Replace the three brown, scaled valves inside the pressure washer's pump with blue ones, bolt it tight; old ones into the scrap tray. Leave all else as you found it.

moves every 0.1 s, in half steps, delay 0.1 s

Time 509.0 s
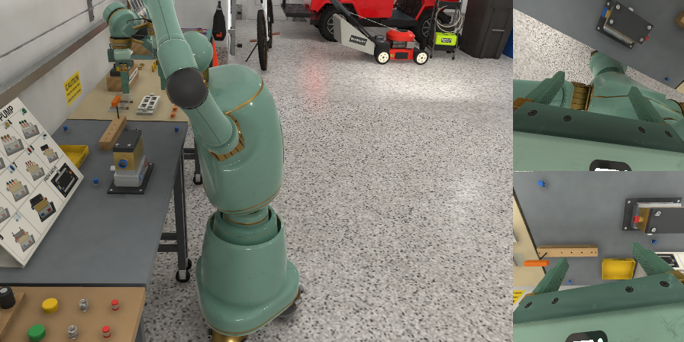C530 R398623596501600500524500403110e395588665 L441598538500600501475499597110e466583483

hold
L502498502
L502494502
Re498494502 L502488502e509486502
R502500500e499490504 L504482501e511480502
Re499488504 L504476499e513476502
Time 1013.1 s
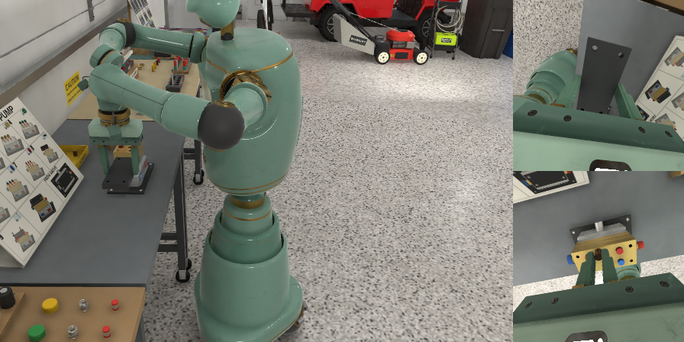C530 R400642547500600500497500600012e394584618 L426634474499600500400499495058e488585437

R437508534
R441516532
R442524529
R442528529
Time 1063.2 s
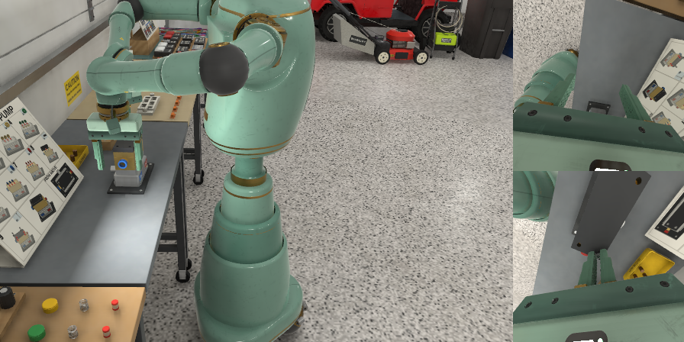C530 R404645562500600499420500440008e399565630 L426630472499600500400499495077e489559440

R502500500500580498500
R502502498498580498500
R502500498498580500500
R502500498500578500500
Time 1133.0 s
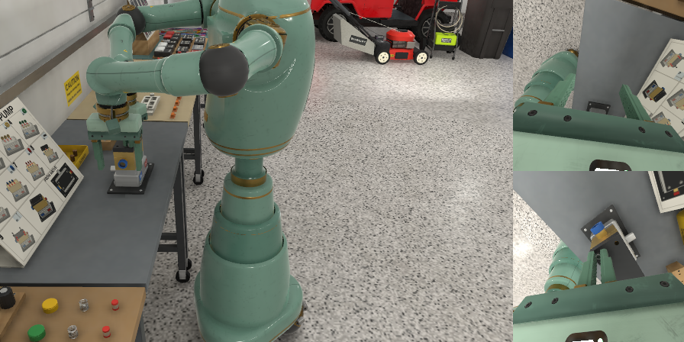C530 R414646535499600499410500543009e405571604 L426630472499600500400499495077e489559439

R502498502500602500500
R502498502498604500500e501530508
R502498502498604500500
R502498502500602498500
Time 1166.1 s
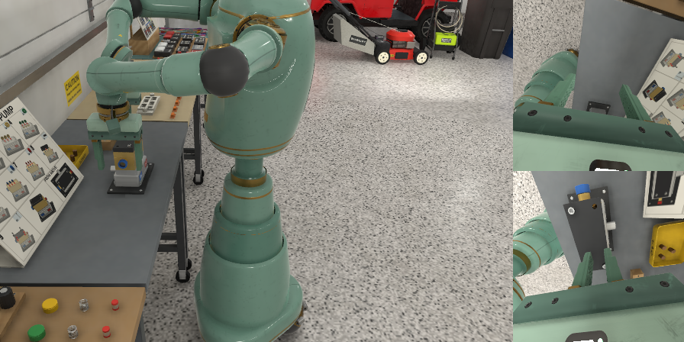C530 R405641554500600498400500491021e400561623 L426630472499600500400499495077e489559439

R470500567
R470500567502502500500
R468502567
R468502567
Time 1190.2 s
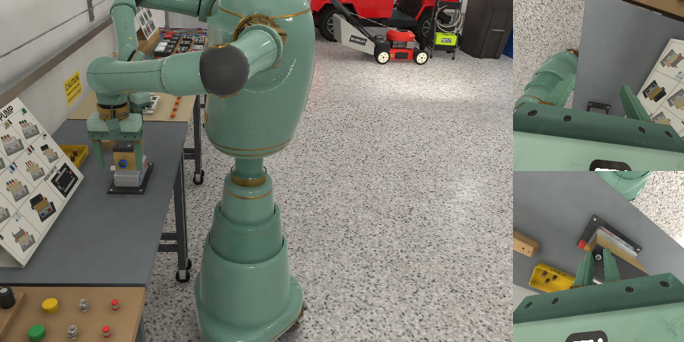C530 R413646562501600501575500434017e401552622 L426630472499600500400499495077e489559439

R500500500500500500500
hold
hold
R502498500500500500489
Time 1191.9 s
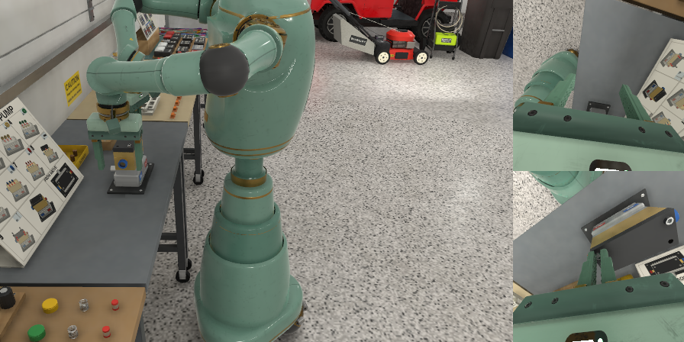C530 R413646562500600500465500406009e400559625 L426630472499600500400499495077e489559439

R502498500500602500500
R502498500498602500500
R502498500498602500500
R502500500500604500500
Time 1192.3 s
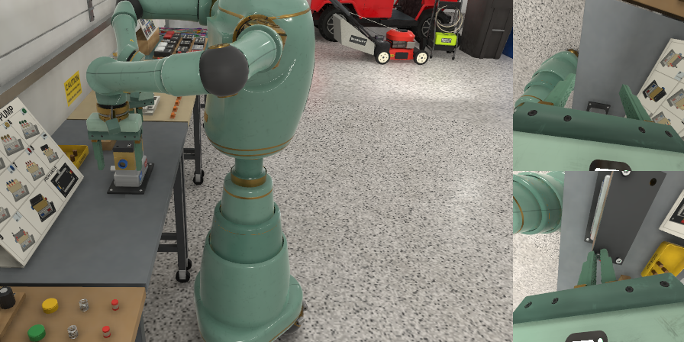C530 R413646562500600500409500458009e399564628 L426630472499600500400499495077e489559439

R502500500500604500500
R502500500500602500500
R502500500500602500500
R502500500500602502500
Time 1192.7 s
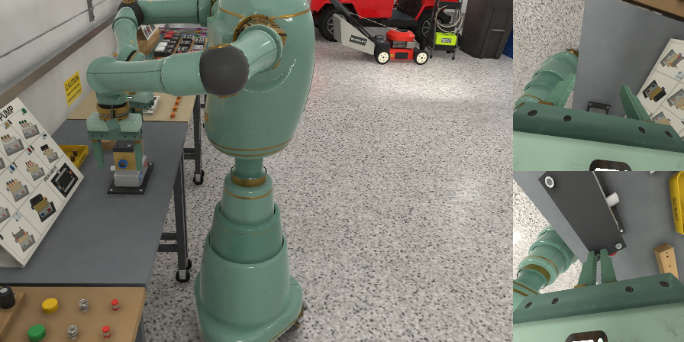C530 R413646562500600500406500535009e400570630 L426630472499600500400499495077e489559439

R502500500498602502500
R502500500498602500500
R502500500500602500500
R502500500500602500500
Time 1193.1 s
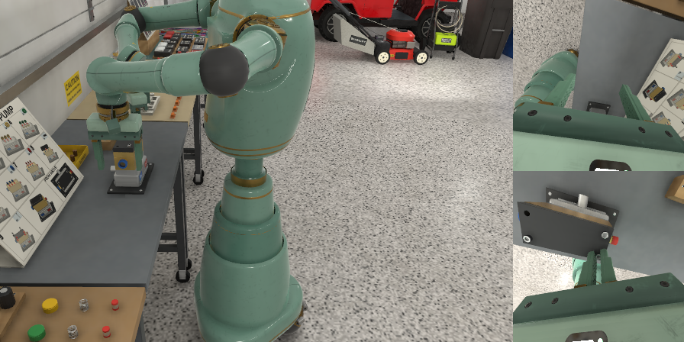C530 R413646562499600500458499591009e400577632 L426630472499600500400499495077e489559439

R502500500498604500500
R500500500498604500500
R500500500500602500500
R500500500500602500500
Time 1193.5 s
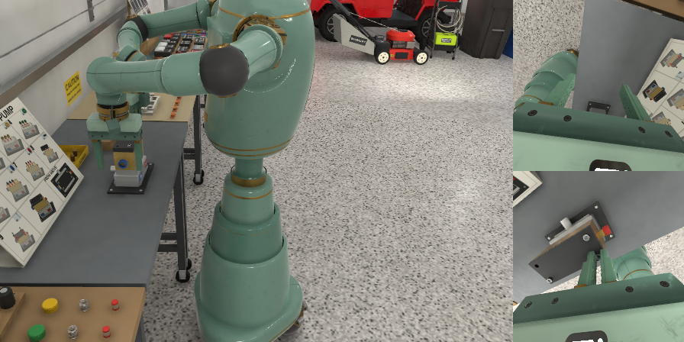C530 R413646562499600501535500594009e402584633 L426630472499600500400499495077e489559439

R502500500500602500500
R502498500500602500500
R500498500500590500500
R500498502498570500500
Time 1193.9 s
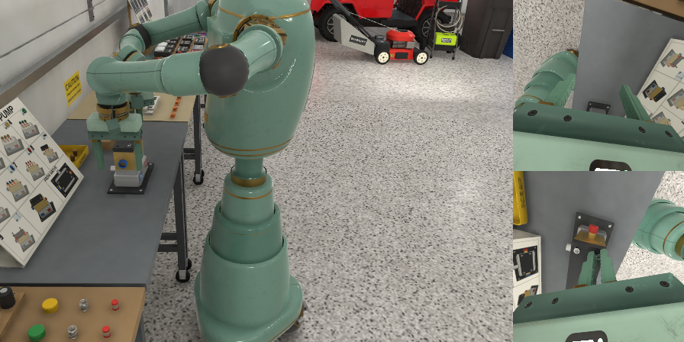C530 R413646562499600502591500542009e404591634 L426630472499600500400499495077e489559439

R500498502498544500509
R500498502500518500500
hold
R502500500
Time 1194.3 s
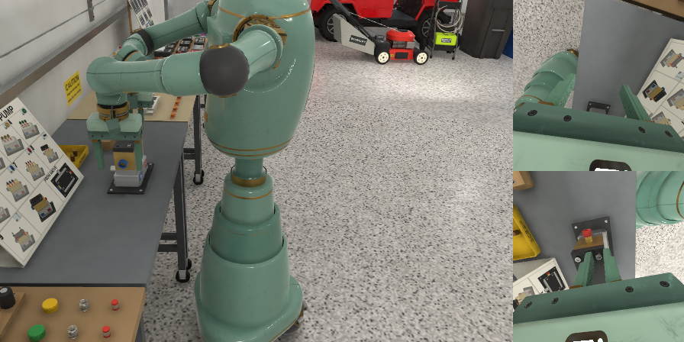C530 R413646563500600501600500507018e405594634 L426630472499600500400499495077e489559439

R502500500500488500500
R502500500500468500500
R500500500500440500500
R500498500500416498500
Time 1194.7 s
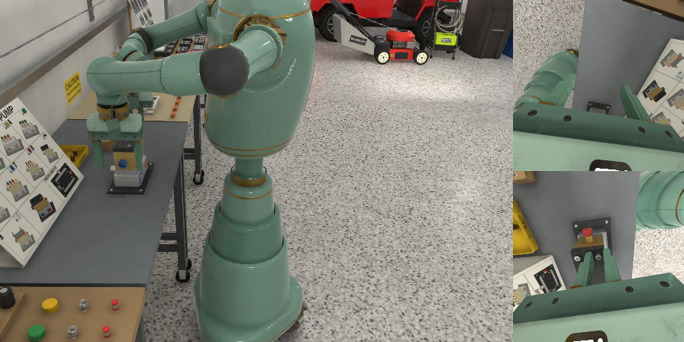C530 R413646562499600501598500518018e405593634 L426630472499600500400499495077e489559439

R500498502500402498500
R500498502500398500500
R500498500500398500500
R502498500500398500500
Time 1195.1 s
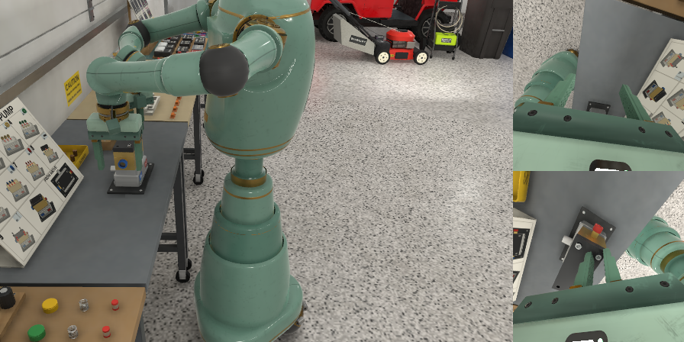C530 R413646562499600501563500578018e402586634 L426630472499600500400499495077e489559439

R502498500500398500500
R500498500500398500500
R500500500500398500500
R500500500500398500500
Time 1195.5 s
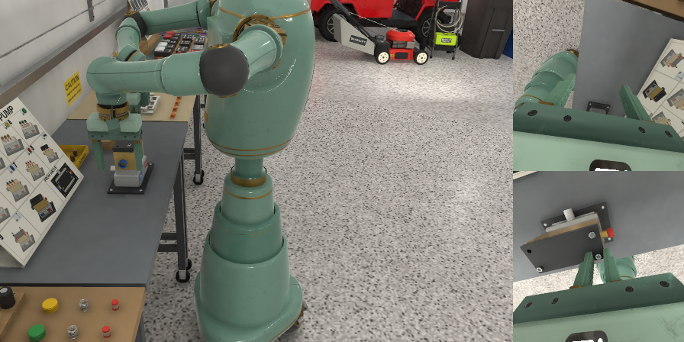C530 R413646562499600500490500600018e401579632 L426630472499600500400499495077e489559439

R500498500500398498500
R502498500500398498500
R502500500500396500500
R500500502500396500500
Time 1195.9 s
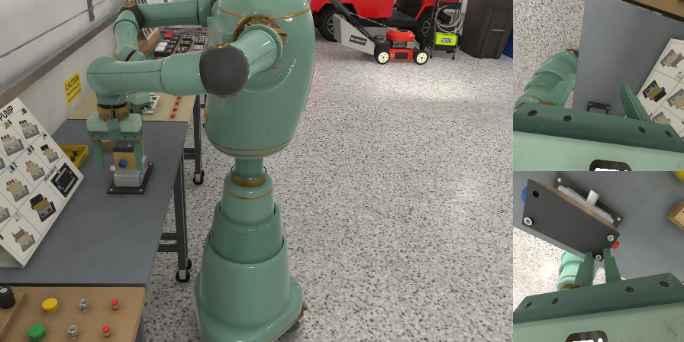C530 R413646562499600500423500564018e400572631 L426630472499600500400499495077e489559439

R500500502500398500500
R500500500500398500500
R500498500500398500500
R500498500500398500500e501482494
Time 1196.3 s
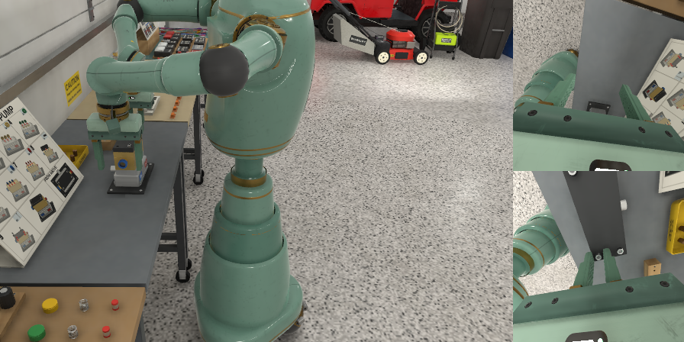C530 R413647562500600499401500490018e399566628 L426630472499600500400499495077e489559439

R502498502502398498500
R502498502502398498500
R500498500500398500500
R500498500500396500500
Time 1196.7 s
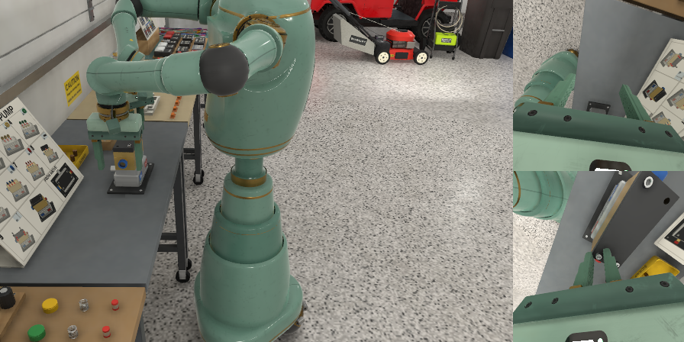C530 R413646562501600500437501423018e400561627 L426630472499600500400499495077e489559440

R500498500500396500500
R502500500500398498500
R502500500500398498500
R500498500500398500500
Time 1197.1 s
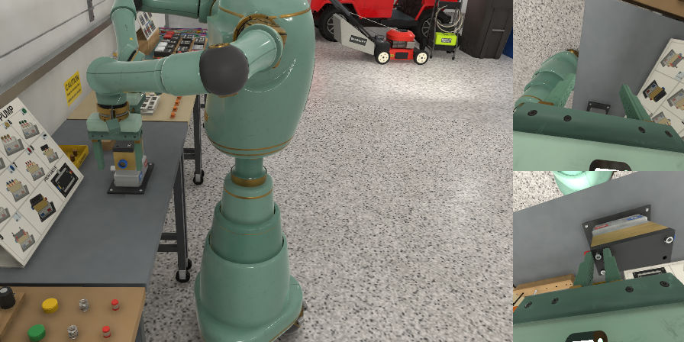C530 R413646562501600500510500401018e400556624 L426630472499600500400499495077e489559440

R500498502500410500500
R500498502500430500500
R500498500500456500500
R500500500502482500500
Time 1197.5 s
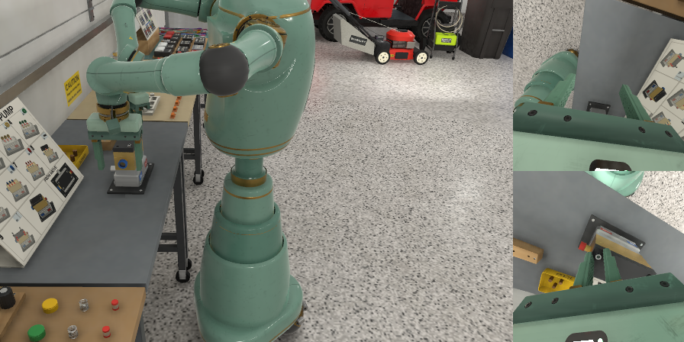C530 R413646562501600501570500428018e401553623 L426630472499600500400499495077e489559440

hold
R502500502500500500500
hold
hold
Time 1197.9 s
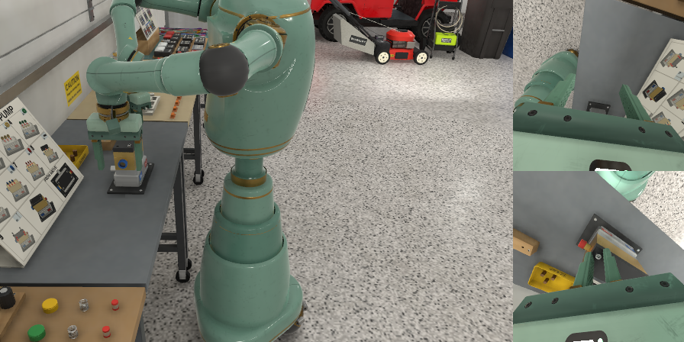C530 R413646562501600501576500434018e401552622 L426630472499600500400499495077e489559440

R500498500500500500489
hold
hold
hold
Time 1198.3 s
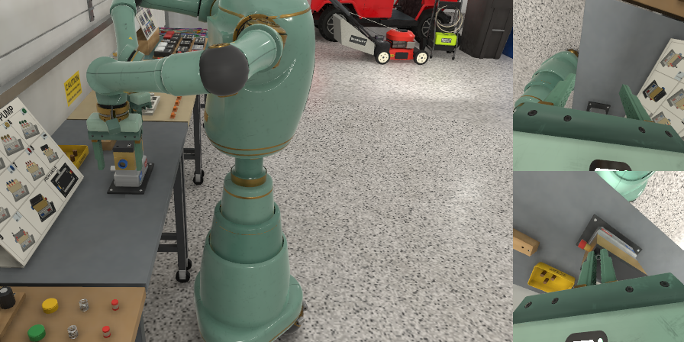C530 R413646562501600501576500435009e401552622 L426630472499600500400499495077e489559440

R500498500500512500500
R500498500500532500500
R500500500500558502500
R500500500500584502500
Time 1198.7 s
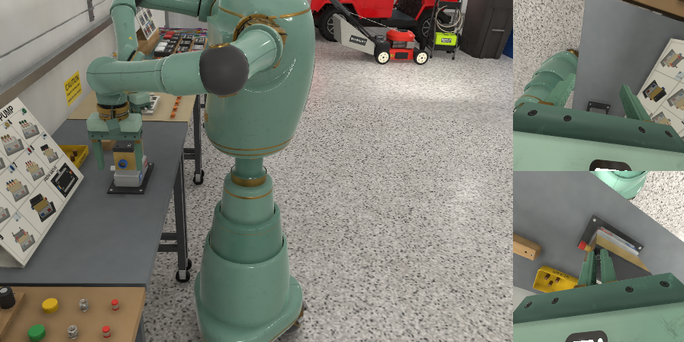C530 R413646562501600501568500426009e401553622 L426630472499600500400499495077e489559440

R500500500498598500500
R500500500498602500500
R502500500500604500500
R502500500500604500500
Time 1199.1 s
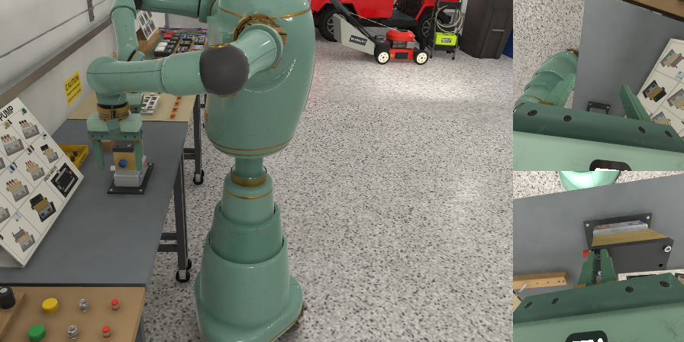C530 R413646562501600500504500400009e400556624 L426630472499600500400499495077e489559440

R502500500500602500500
R502500500500602502500
R500500500498602502500
R500500500498602500500
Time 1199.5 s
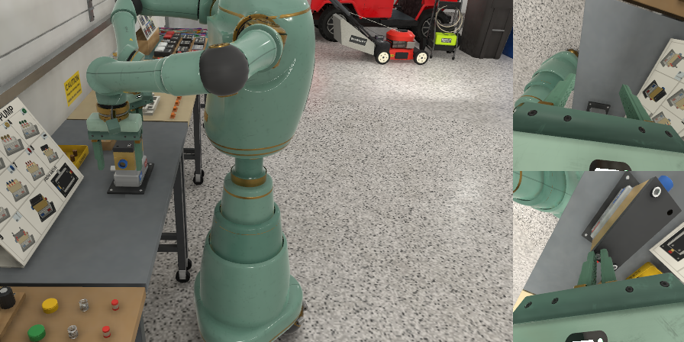C530 R413646562500600500432501427009e400561626 L426630472499600500400499495077e489559440

R500500500498602500500
R500500500500604500500
R502500500500604500500e500534512
R502500500500602500500
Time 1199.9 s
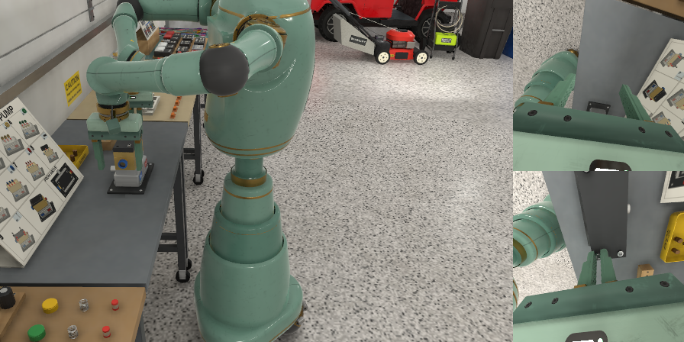C530 R413646562500600500400500496009e399566629 L426630472499600500400499495077e489559440

R502500500498602500500
R502498500498602502500
R500500500500602500500
R500500500500602500500
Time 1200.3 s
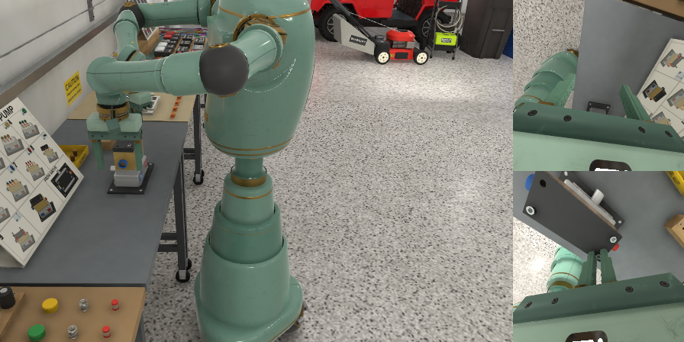C530 R413646562499600500427499568009e400573631 L426630472499600500400499495077e489559440

R500500500500602500500
R500500500500602500500
R500500500500604500500
R500500502498604502500
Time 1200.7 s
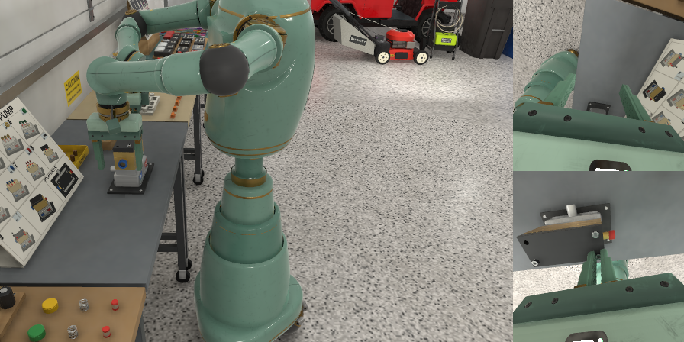C530 R413646562499600501496499600009e401580632 L426630472499600500400499495077e489559440

R500500502498602502500
R500500502500602500500
R500502500500602500500
R500502500500602500500
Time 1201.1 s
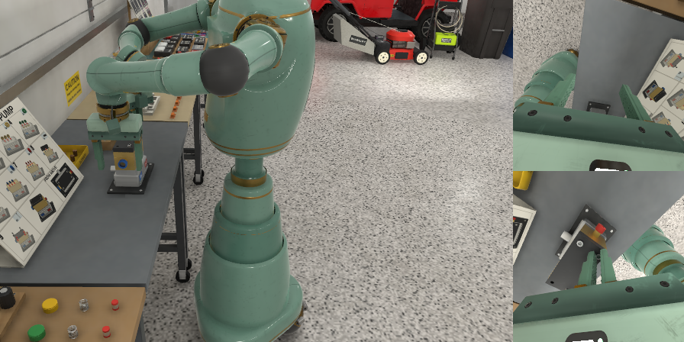C530 R413646562499600501568500573009e403587634 L426630472499600500400499495077e489559439

R500500500500590500500
R500500500500570500500
R500500500500544500509
R500500500498518500500
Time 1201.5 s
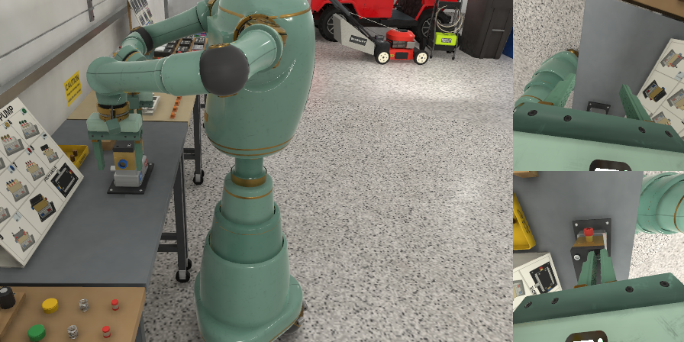C530 R413646562500600502599500515008e405593634 L426630472499600500400499495077e489559440

hold
R502500500
R502500500500488500500
R502500500502468500500
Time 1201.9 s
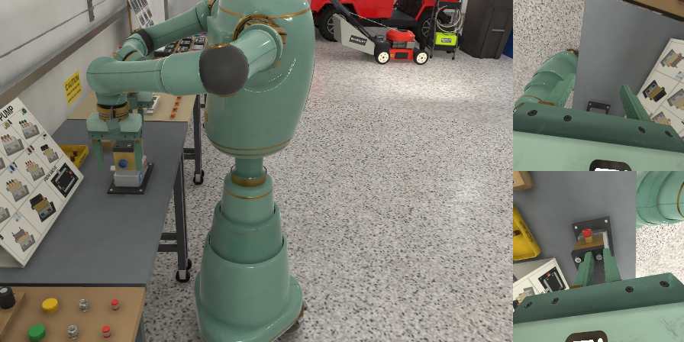C530 R413646562500600501600500507018e405594634 L426630472499600500400499495077e489559440

R500500500502440500500
R502498502500416500500
R502498502500402498500
R502498500500398498500
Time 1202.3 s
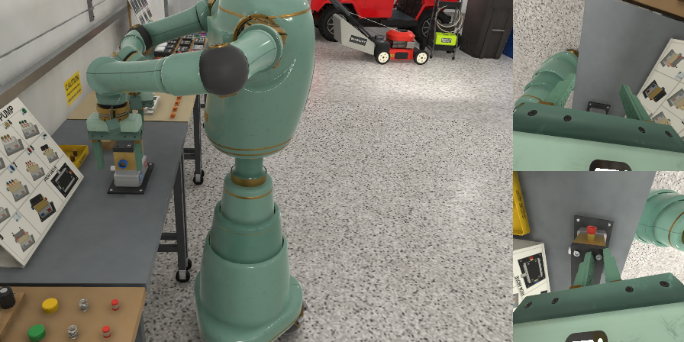C530 R413647562499600501588500547018e404590634 L426630472499600500400499495077e489559440

R500498500500398500500
R500498500500398500500
R500500500500398500500
R500500500500398500500
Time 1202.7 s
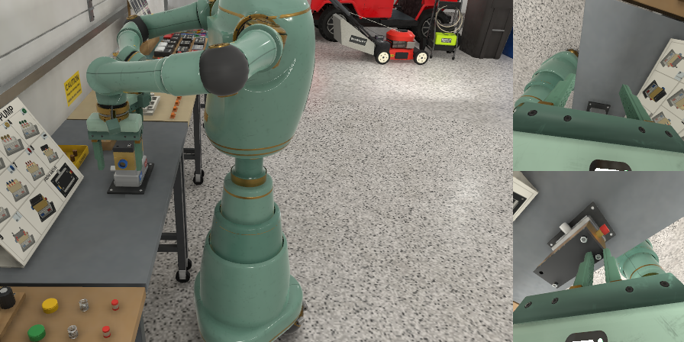C530 R413646562499600501529499596018e401582633 L426630472499600500400499495077e489559440

R502498502500396498500
R502498502500398498500
R500498500500398500500
R500498500500398500500
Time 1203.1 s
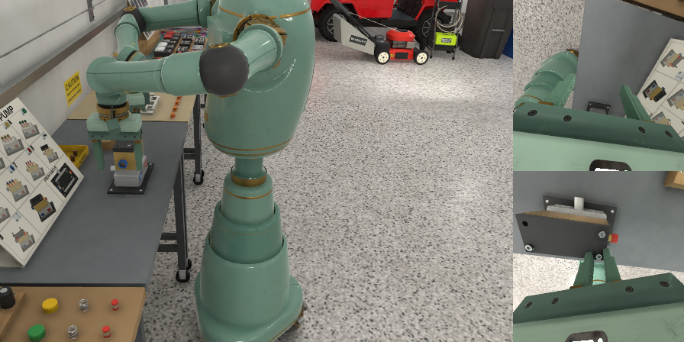C530 R413647562499600500453500588018e400575631 L426630472499600500400499495077e489559440

R500498500500398500500
R502500500500398500500
R502500502500398498500
R500498502500398498500
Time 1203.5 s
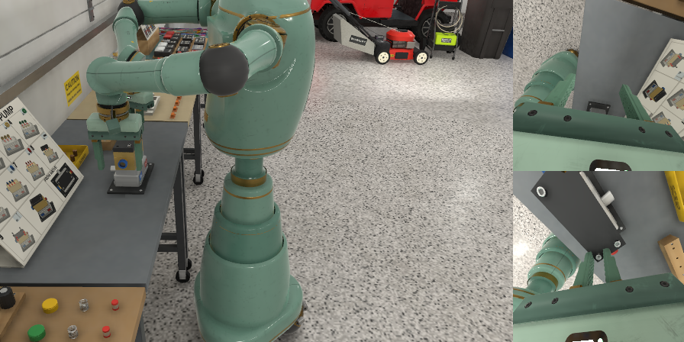C530 R413647562499600500404499529018e400569629 L426630472499600500400499495077e489559440

R500498500500396500500
R500500500500396500500
R500500500500398500500
R500498502500398500500
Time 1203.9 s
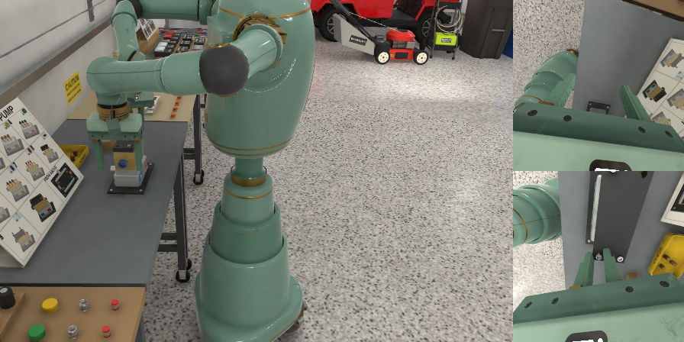C530 R413647562500600500412500452018e400563627 L426630472499600500400499495077e489559440

R502498502500398500500
R502500500502398500500
R500500500502398500500
R498498500500398498500
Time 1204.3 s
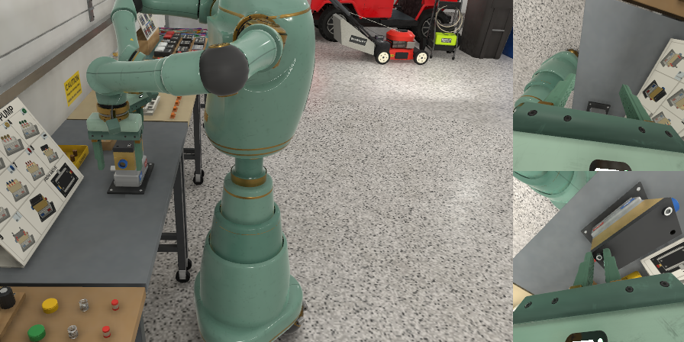C530 R413647562500600500471500404018e400558625 L426630472499600500400499495077e489559440

R500500500500396498500
R502500500500396500500
R502498500500410500500
R500498500502430500500
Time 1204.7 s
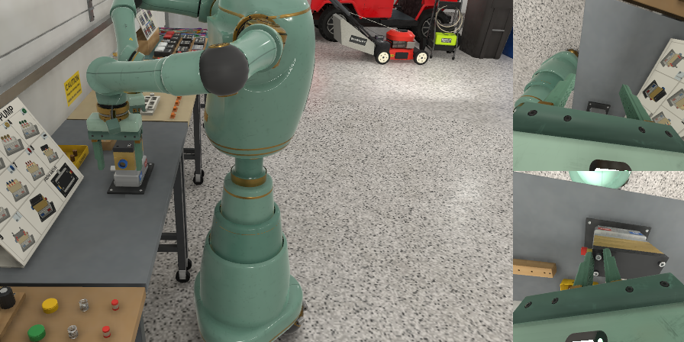C530 R413647562501600500548500412018e401553622 L426630472499600500400499495077e489559440

R500500500500456500500
R500498500500482500500
R500498502
hold
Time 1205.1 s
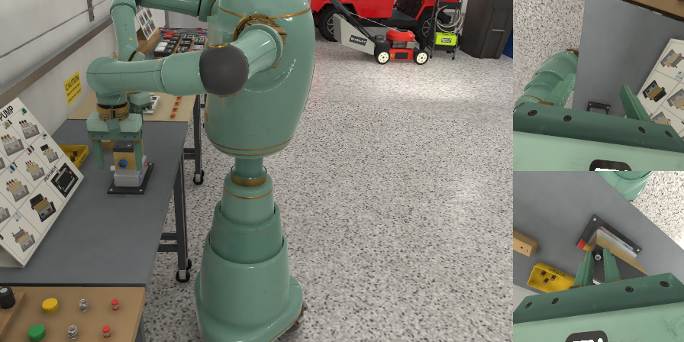C530 R413647562500600501576500435018e401552621 L426630472499600500400499495077e489559440

hold
R500500500500500500489
hold
hold
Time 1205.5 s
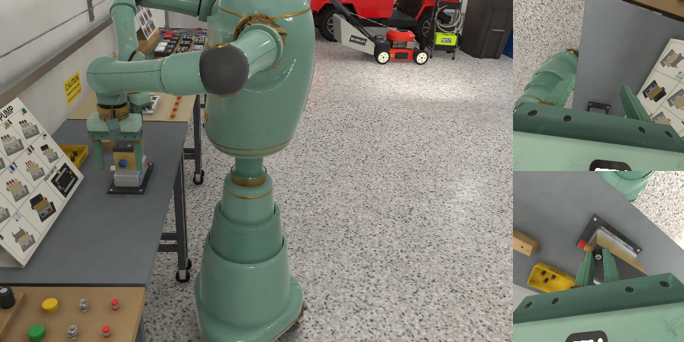C530 R413647562500600501576501435009e401552621 L426630472499600500400499495077e489559440

hold
R502498500500512500500
R502498500500532500500e497512507
R502498500500558500500
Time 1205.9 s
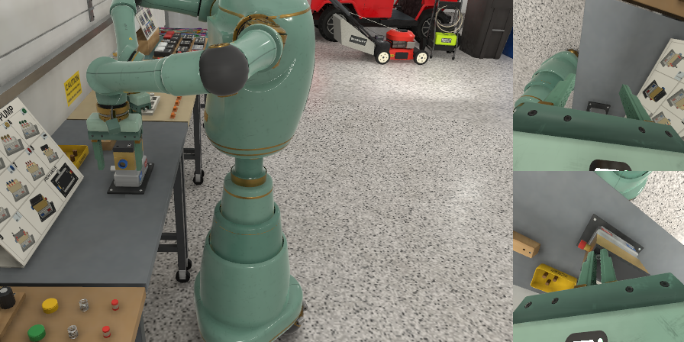C530 R413647562500600501571501429009e401552621 L426630472499600500400499495077e489559440

R502498500498584500500
R502498500498598500500
R502500500500602500500
R502500500500604500500
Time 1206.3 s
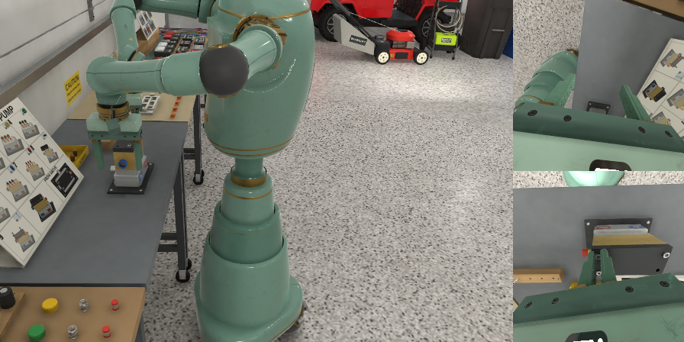C530 R413647562501600501514501401009e400555624 L426630472499600500400499495077e489559439

R502500502498604500500
R502498500498602500500
R502498500500602500500
R502498500500602500500
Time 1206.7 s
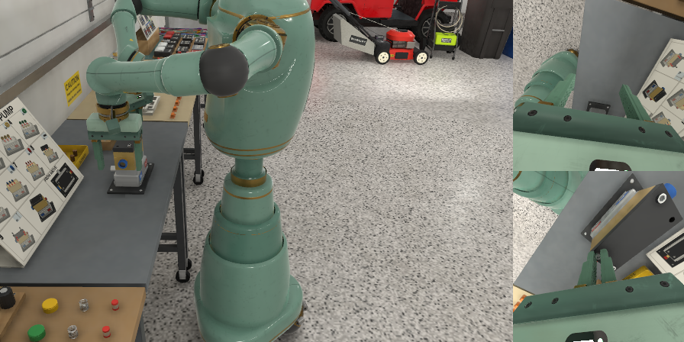C530 R413647562500600500440500420009e400560626 L426630472499600500400499495077e489559439

R502498500498602500500
R502498500498604500500
R502498500500604500500
R502498500500602500500
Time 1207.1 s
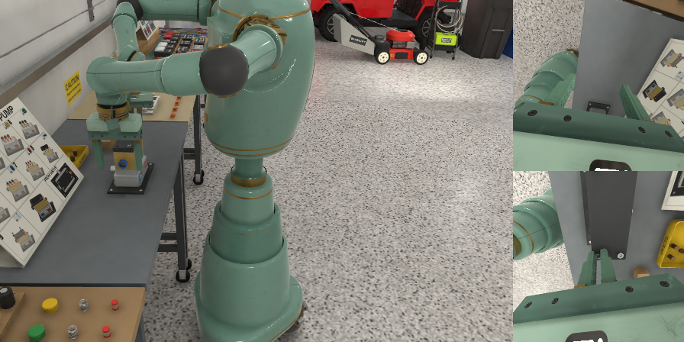C530 R413647562500600500401500487009e399565628 L426630472499600500400499495077e489559439

R502500498500602500500
R502500498498602500500
R502500498498602502500
R502500500500602500500
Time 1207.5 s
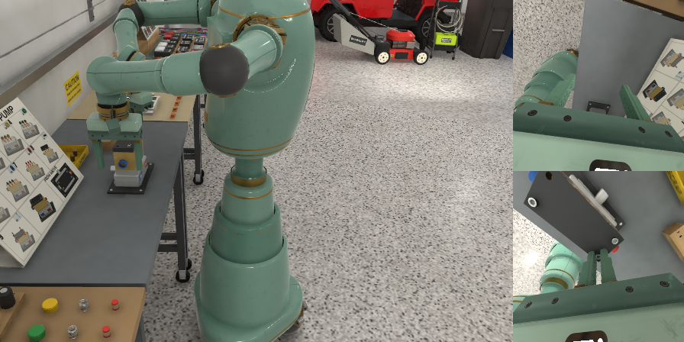C530 R413647562499600500420500560009e400571630 L426630472499600500400499495077e489559439

R502500500500602500500
R500500500500602500500
R500500500498602500500
R500500500498604502500
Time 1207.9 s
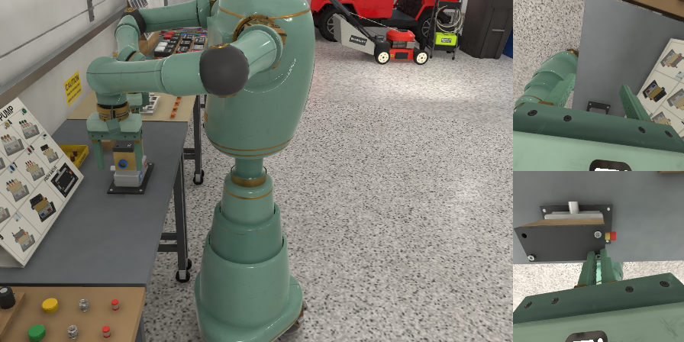C530 R413647562499600501486499599009e400577632 L426630472499600500400499495077e489559439

R502500500500604500500
R502500500500602500500
R502500500500602500500
R502500500500602500500
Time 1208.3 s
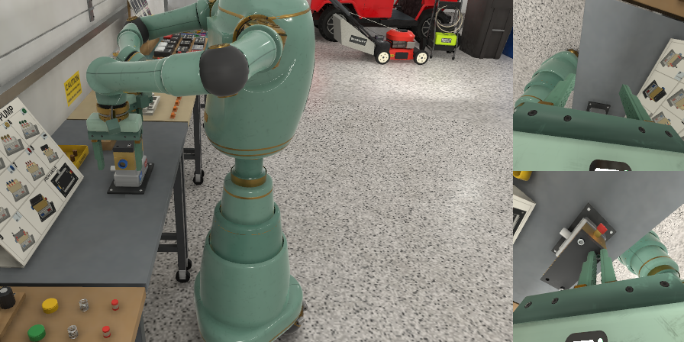C530 R413647562499600501560500580009e402584633 L426630472499600500400499495077e489559439

R502500500500602500500
R500500500498590500500
R500500500498570500500
R500500500500544500509
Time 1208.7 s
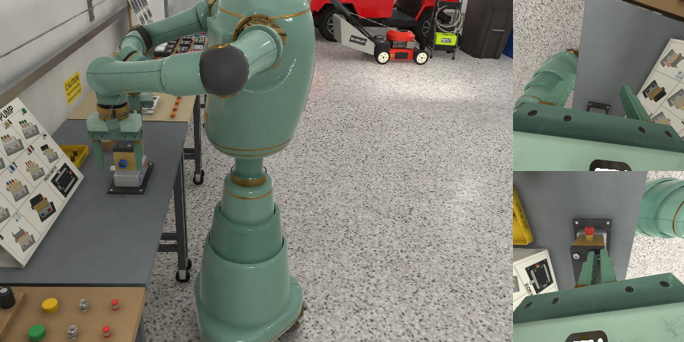C530 R413647562499600501598500521009e404591634 L426630472499600500400499495077e489559439

R500500500500518500500
hold
hold
R502498502500488500500
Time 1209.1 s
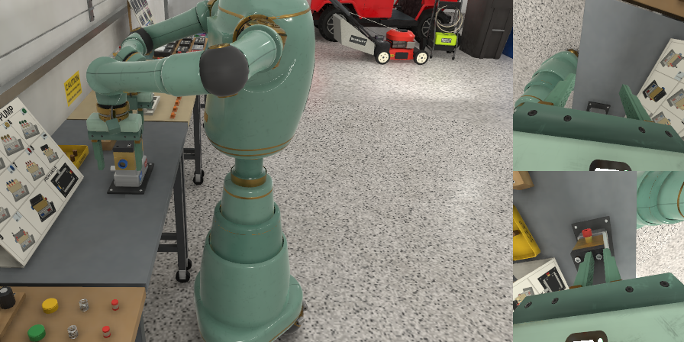C530 R413647562499600501600500507018e405593634 L426630472499600500400499495077e489559439

R502500502500468500500
R500500502500442500500
R500498502500416500500
R500498502500402500500
